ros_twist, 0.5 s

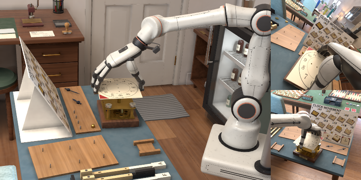R 564 140 132, -1 4 -100, 87 49 1, 136, tips 23 -28 167, 30 158 171, 6 156 175, -18 158 168, -39 146 146. Base. Camera 70 1614 913, 25 -86 -45, -95 -31 7

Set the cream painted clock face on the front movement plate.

twist: {linear: {x: -0.003, y: 0.000, z: -0.015}, angular: {x: 0.00, y: 0.00, z: 0.00}}
gripper: {position: 0.136}
thumb: {thumb_x: 0.000, thumb_y: 0.000, thumb_z: 0.000}
index: {index_x: 0.000, index_y: 0.000, index_z: 0.000}
middle: {middle_x: 0.000, middle_y: 0.000, middle_z: 0.000}
ring: {ring_x: 0.000, ring_y: 0.000, ring_z: 0.000}
little: {little_x: 0.000, little_y: 0.000, little_z: 0.000}
cmd_vel: {linear: {x: 0.000, y: 0.000}, angular: {z: 0.000}}
